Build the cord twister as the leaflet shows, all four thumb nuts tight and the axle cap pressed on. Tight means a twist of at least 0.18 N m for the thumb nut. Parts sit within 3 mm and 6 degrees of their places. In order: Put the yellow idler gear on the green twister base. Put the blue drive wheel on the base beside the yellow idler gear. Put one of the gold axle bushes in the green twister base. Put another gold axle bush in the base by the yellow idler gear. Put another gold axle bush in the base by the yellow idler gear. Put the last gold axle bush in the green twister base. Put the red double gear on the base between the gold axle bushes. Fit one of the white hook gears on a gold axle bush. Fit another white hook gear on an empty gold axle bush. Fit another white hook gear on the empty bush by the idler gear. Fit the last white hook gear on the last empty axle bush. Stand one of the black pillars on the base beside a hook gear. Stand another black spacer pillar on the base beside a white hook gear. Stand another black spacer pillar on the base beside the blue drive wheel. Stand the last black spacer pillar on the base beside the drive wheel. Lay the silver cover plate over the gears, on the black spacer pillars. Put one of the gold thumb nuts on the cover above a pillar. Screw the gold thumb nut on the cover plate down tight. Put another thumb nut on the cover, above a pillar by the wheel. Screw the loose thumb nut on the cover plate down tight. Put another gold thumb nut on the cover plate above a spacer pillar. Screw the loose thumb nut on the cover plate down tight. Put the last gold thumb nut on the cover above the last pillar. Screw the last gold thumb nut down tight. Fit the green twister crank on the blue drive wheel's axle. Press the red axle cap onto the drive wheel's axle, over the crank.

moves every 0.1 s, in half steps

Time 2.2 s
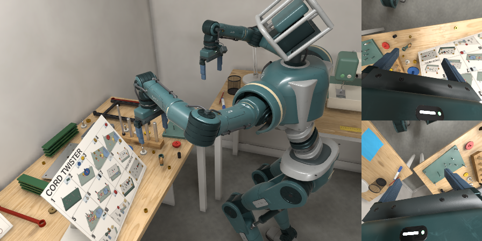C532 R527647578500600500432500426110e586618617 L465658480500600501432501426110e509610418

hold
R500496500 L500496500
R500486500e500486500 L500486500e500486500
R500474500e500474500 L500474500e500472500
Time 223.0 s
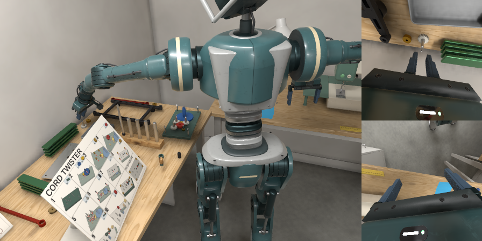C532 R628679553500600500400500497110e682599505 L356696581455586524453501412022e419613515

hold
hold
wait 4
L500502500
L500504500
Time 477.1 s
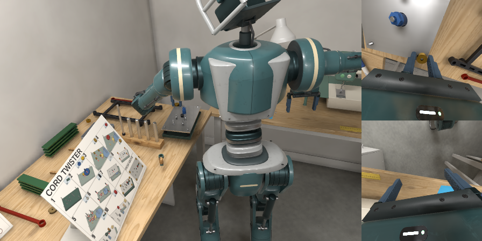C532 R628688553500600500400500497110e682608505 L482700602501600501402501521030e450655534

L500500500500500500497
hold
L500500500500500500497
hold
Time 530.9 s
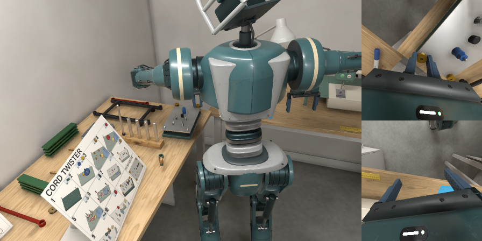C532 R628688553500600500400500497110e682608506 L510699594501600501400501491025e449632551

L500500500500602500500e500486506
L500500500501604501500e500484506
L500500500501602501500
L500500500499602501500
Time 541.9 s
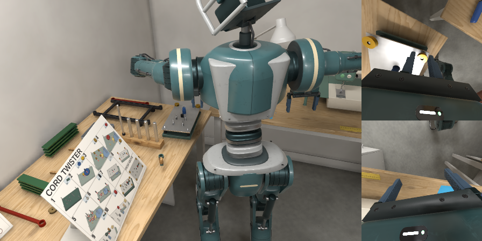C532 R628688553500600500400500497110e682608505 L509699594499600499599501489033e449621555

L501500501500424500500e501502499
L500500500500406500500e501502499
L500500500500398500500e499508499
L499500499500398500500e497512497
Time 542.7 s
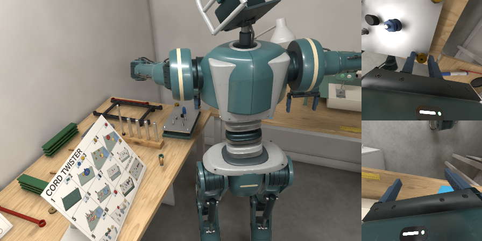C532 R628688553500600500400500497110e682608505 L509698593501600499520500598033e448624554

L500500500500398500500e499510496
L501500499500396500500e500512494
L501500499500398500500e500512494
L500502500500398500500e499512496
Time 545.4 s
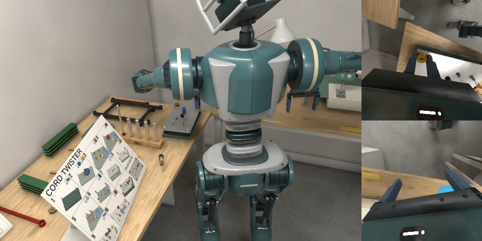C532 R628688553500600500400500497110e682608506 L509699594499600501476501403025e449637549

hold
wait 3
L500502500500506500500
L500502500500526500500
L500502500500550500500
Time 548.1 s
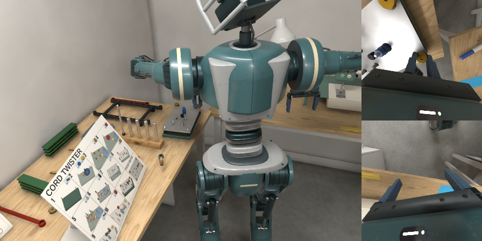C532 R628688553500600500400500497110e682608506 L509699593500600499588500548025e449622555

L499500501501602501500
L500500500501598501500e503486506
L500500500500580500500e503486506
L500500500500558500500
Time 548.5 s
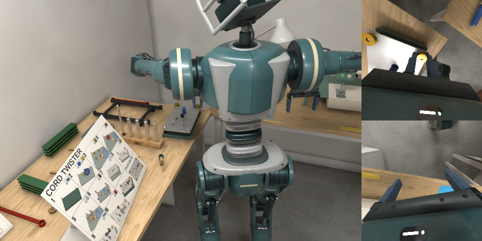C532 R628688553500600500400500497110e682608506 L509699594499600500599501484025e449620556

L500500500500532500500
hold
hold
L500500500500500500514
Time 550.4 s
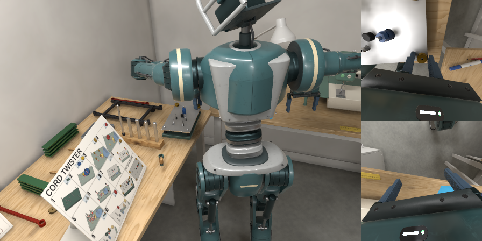C532 R628688553500600500400500497110e682608505 L509699593500600499547500588033e449623555

L500498500500398500500
L500500500500398500500
L501500501500398500500
L500502500500398500500
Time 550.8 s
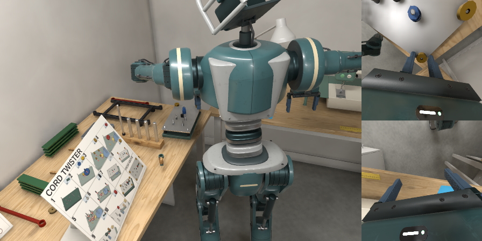C532 R628688553500600500400500497110e682608506 L510699594501600500471500596033e449626553

L500500500501398499500e499508496
L500500500500398500500e497506497
L500500500500398500500e500510497
L501500499500398500500
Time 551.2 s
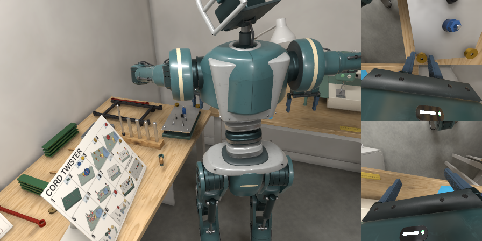C532 R628688553500600500400500497110e682608505 L510699594501600501412500548033e449629553

L500500500501398499500
L500500500500398500500
L500500500500396500500
L500500500501396499500e500510494
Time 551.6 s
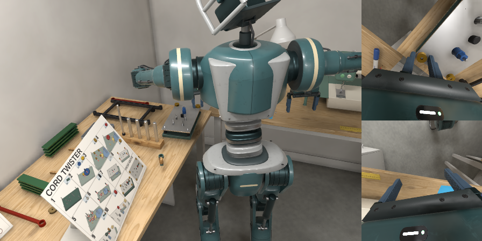C532 R628688553500600500400500497110e682608505 L510699594500600501404500472033e449633551

L499500499500398497500e499508496
L500500500500400500500
L500500500500398500500
L500500500500410500500
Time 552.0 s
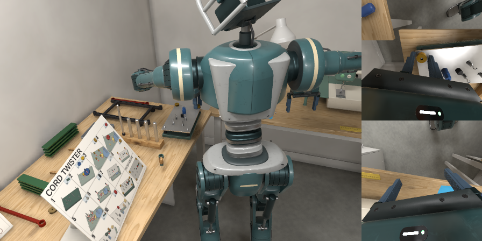C532 R628688553500600500400500497110e682608505 L509699594499600501451501413033e449636550

L500500500500430500500
L500500500500458500500
L500500500501482499500
hold
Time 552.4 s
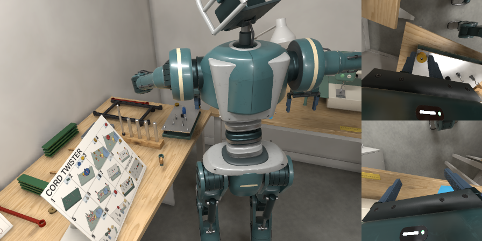C532 R628688553500600500400500497110e682608505 L509699594500600502476501403033e449638549

hold
L500500500500502500496
hold
hold
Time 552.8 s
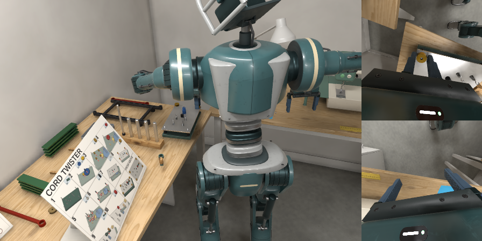C532 R628688553500600500400500497110e682608505 L509699594500600502475502403029e449638549

L500500500500500500496
hold
L500500500499500501496
hold
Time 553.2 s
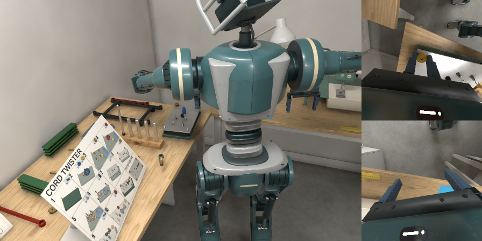C532 R628688553500600500400500497110e682608505 L509699594499600501475501403025e449638549

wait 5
L500502500
L500502500500514500500
L500502500500536500500e498488504
L500502500500562500500e497484506
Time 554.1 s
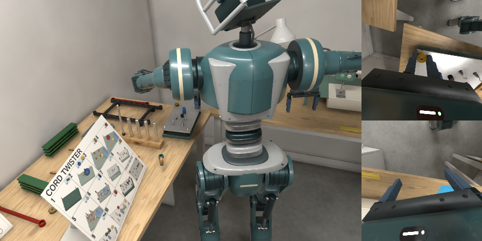C532 R628688553500600500400500497110e682608506 L509699594499600501463501407025e449637549

L500502500500588500500e497484506
L500502500500598500500e498484507
L500502500500602500500
L500502500500602500500
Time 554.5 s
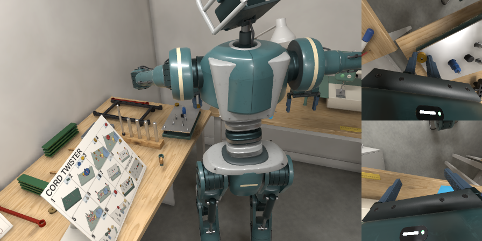C532 R628688553500600500400500497110e682608506 L510699594500600502411501454025e449633551

L500500500500602500500
L500500500500604500500
L500500500500602500500e500482508
L499502501501602501500e500480508
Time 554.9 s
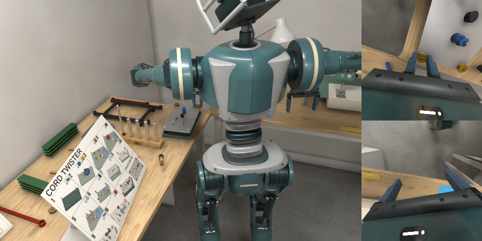C532 R628688553500600500400500497110e682608506 L510699594501600501404501530025e448630552

L500502500501602501500
L500500500499584501500
L499500499499556501496
L497500500500540500500
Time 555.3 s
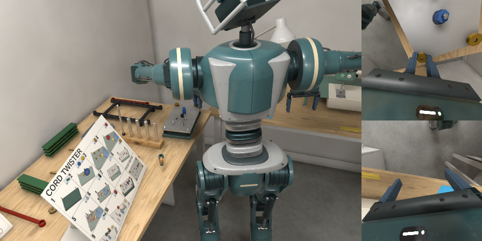C532 R628688553500600500400500497110e682608506 L510699594501600500436501577024e449628553

L500500500500490500500
hold
hold
hold
hold
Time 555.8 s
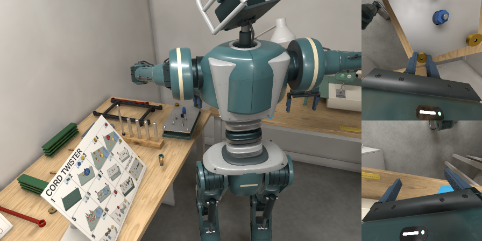C532 R628688553500600500400500497110e682608506 L510699594501600500436501577023e449628553

L500500500500498500492
hold
L501500501500500500500
L501500501500502500500
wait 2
L500500500500502500500
hold
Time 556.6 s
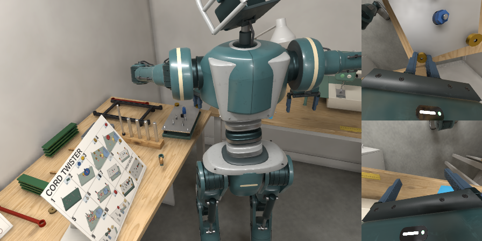C532 R628688553500600500400500497110e682608506 L510699594501600500436501577023e449628553

hold
L500500500500502500500
hold
hold
hold
L500500500500502500500
hold
L500500500500502500500
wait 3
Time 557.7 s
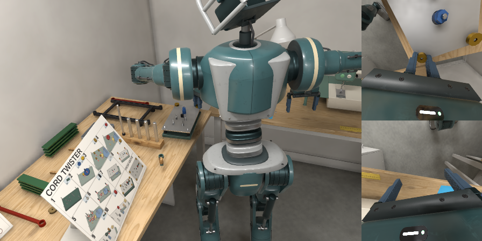C532 R628688553500600500400500497110e682608506 L510699594501600500437501578023e449628553

L500500500500506500500
L500500500500510500500
L500500500500512500500
L500500500500512500500
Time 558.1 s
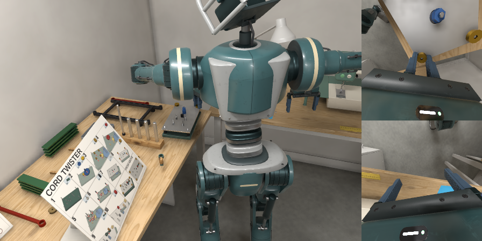C532 R628688553500600500400500497110e682608506 L510699593501600500442501581023e449628553

L500500500500510500500
hold
hold
hold
L500500500500504500500
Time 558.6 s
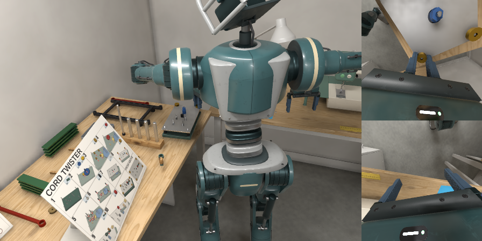C532 R628688553500600500400500497110e682608506 L510699593501600500444501583023e449628553

L500500500500506500500
L500500500500506500500
hold
L500500500500504500500
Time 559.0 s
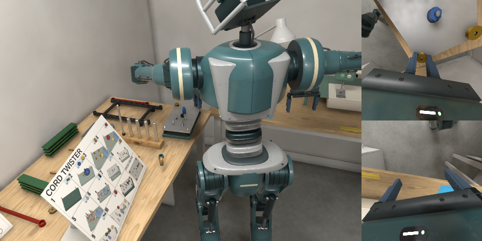C532 R628688553500600500400500497110e682608506 L510699593501600500446501584023e449628553

hold
hold
L500500500500502500514
L500500500500502500511
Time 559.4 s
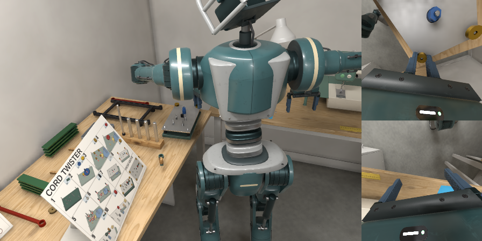C532 R628688553500600500400500497110e682608506 L510699593501600500447501585026e449628553

hold
L500500500500500500500
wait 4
R500496500 L500496500
R500482500e500482500 L500482500e499478501
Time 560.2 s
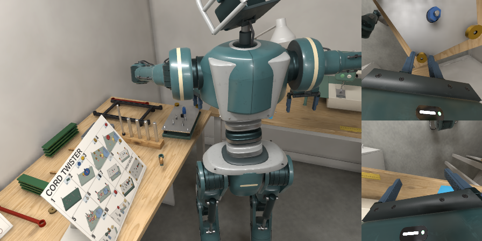C532 R628688553500600500400500497110e682608505 L510699593501600500447501585034e449628553

R500466500e500466500 L500464500e499460501
R500454500e501458499 L500454500e499456501
R500452500e500460497 L499454499e499460499
R500456500e501460499 L500456500e499460499
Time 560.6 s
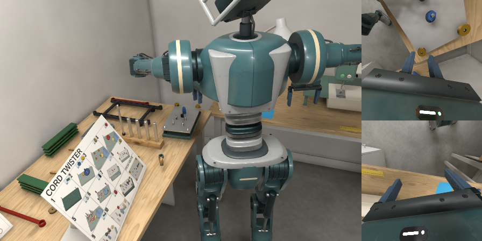C532 R628678553500600500400500497110e682599505 L510689593501600500447501585034e448619553

R499470499e500462503 L500470500e503464500
R500486500e500474506 L500486500e503476500
hold
hold
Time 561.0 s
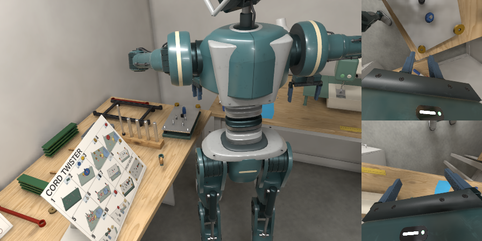C532 R628675553500600500400500497110e682594506 L510685593501600500447501585034e449613553

hold
hold
L493498501500498500500
L484498501500496500500
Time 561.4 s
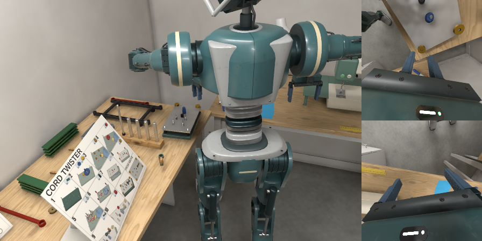C532 R628675553500600500400500497110e682594506 L509685593501600500447501585034e448613553

L470500500499492501500
L457500501499490501500
L445500502499486501500
L433500501499482501500
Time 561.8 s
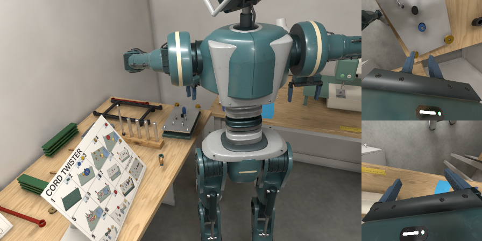C532 R628675553500600500400500497110e682594506 L500685594500600499440501580034e443613549

L425498504498480504500
L422498504498480504500
L421500502497480503500
L422504504497480503500
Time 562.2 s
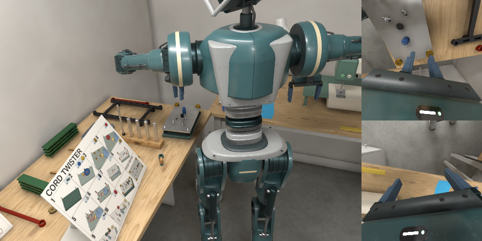C532 R628675553500600500400500497110e682594506 L484685594499600497429501570034e435611543

L422504504497480503500e476486476
L422500504497480503500
L422498504497480503500
L421498502497480503500
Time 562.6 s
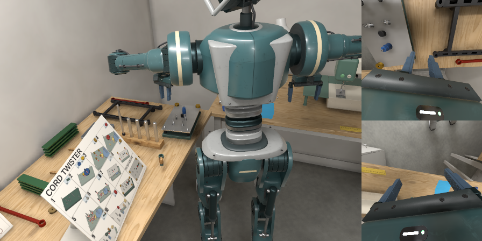C532 R628675553500600500400500497110e682594506 L466685595497600495419501558034e430609537

L419498504497480503500
L421500502497482503500
L422502504496480501500
L421500505496480501500
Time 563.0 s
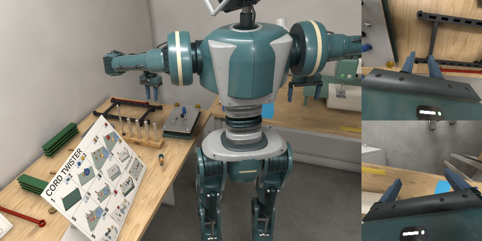C532 R628675553500600500400500497110e682594506 L449685596497600491411501545034e427608533

L421498505497480503500
L421498502497480503500
L419498504499480501500e497492500
L422500504499480501500
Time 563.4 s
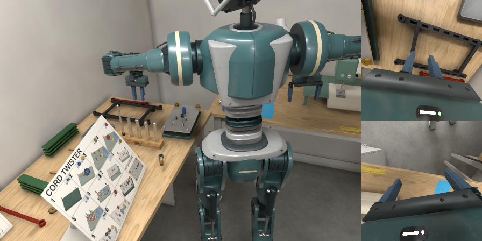C532 R628675553500600500400500497110e682594506 L431685597498599489405501531034e427607533

L421500505497480503500
L423500502496480501500
L427500488496476501500
L433502469496472501500
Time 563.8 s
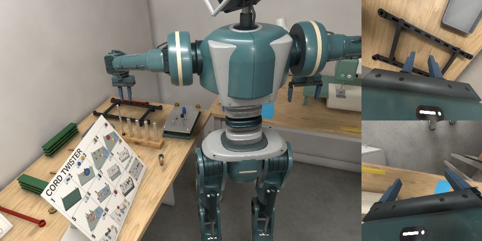C532 R628675553500600500400500497110e682594506 L414685597499599485401501514034e428608535

L444504451496470501500
L455506436496468501500
L463508428496468501500
L468510426494468500500
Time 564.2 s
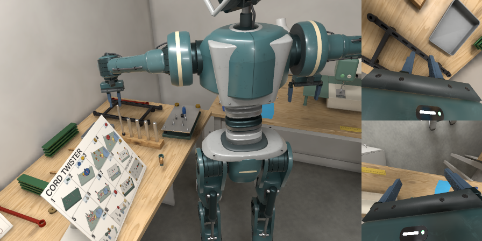C532 R628675553500600500400500497110e682594506 L403686584502598482400501490034e423607526

L470508429494470500500
L472506428496470498500
L471506427496468498500
L469506425494468497500
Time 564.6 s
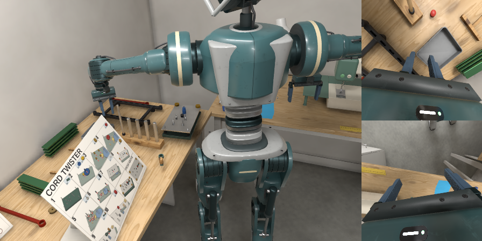C532 R628675553500600500400500497110e682594506 L396688568508598480406501467034e418605515

L469506428494468497500
L469506428496468498500
L471506427496470498500
L471506427496470496500
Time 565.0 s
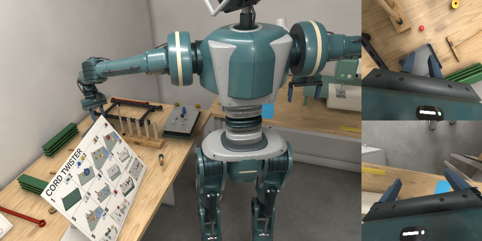C532 R628675553500600500400500497110e682594506 L389689552514597479416501445034e415602505

L471506427496468496500
L472508428496468498500
L478510428497472497500
L486510429497474497500
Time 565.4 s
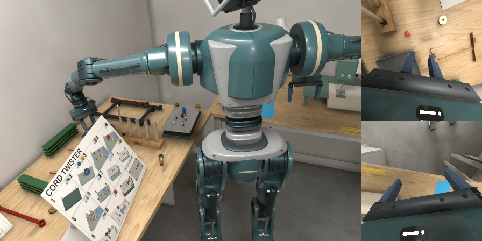C532 R628675553500600500400500497110e682594506 L384691536522596481431501427034e414599498

L502514428497480497500
L520518433499488499500
L532518435
L542518437
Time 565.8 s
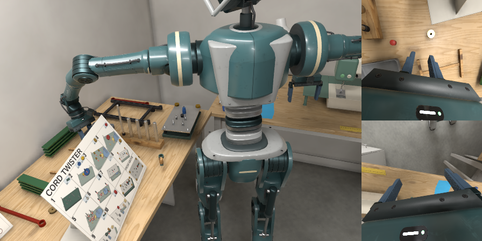C532 R628675553500600500400500497110e682594506 L387695521524595482439501420034e413593491

Re499500499 L542518442e501472469
L539520448e501482475
L531526463
L521530473
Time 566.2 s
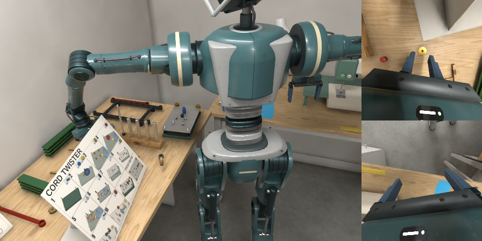C532 R628675553500600500400500497110e682594506 L395699510524595482439501420034e413588486

L511526485
L503518492
hold
hold
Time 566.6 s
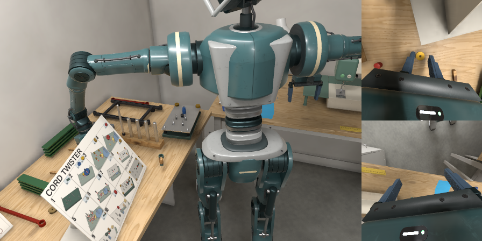C532 R628675553500600500400500497110e682594506 L396703507524595482439501420034e413590487

L500500500
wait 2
L501502501
L501504501
L500506500
L500508500
